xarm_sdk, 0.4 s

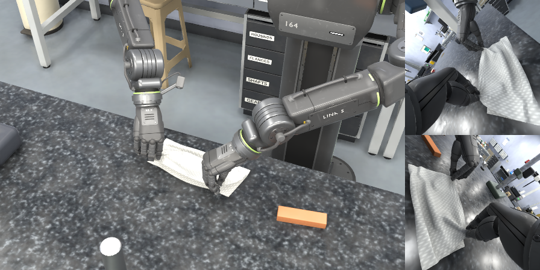R 575 -243 39, 5 -3 -100, 86 51 3, 0, tips 11 34 105, 16 43 106, 2 43 106, -11 38 102, -24 40 92. L 603 -88 41, 8 -2 -100, -40 91 -5, 0, tips 12 -34 105, 18 -43 106, 2 -38 106, -11 -38 102, -24 -40 92. Camera 1239 143 836, -66 -27 -70, -38 93 0
right.set_servo_cartesian([575.3, -243.4, 39.2, 178.5, 2.6, 120.5])
right.set_gripper_position(0)
right.move_thumb(10.7, 33.7, 105.4)
right.move_index(16.5, 43.4, 105.8)
right.move_middle(1.7, 43.2, 106.4)
right.move_ring(-10.9, 38.3, 101.8)
right.move_little(-23.6, 40.4, 91.9)
left.set_servo_cartesian([603.2, -88.2, 41.1, -177.3, 4.0, -156.0])
left.set_gripper_position(0)
left.move_thumb(12.0, -34.4, 105.0)
left.move_index(18.5, -42.8, 105.7)
left.move_middle(2.1, -38.1, 105.6)
left.move_ring(-10.6, -38.2, 102.0)
left.move_little(-23.6, -40.3, 91.8)

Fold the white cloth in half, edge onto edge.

right.set_servo_cartesian([538.0, -240.4, 85.3, 173.9, 1.0, 117.2])
right.move_thumb(15.3, 61.4, 92.8)
right.move_index(16.3, 27.1, 98.8)
right.move_middle(3.7, 34.6, 101.9)
right.move_ring(-10.9, 38.6, 102.2)
right.move_little(-23.4, 41.1, 91.8)
left.set_servo_cartesian([558.0, -84.8, 87.4, -173.5, 1.0, -150.3])
left.move_thumb(15.3, -60.1, 92.6)
left.move_index(15.8, -25.8, 98.8)
left.move_middle(4.5, -30.9, 101.5)
left.move_little(-23.4, -41.0, 91.8)
